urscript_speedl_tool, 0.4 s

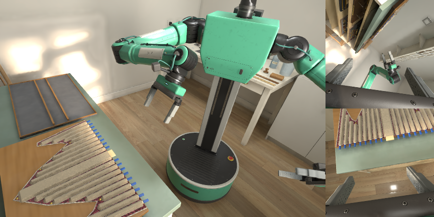R 11 405 557, -39 87 -31, -62 -1 78, 110. L 467 501 391, -97 8 21, -19 -82 -54, 110. Base. Camera 628, 5 57 82, 100 -8 0

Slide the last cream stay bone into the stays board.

halt
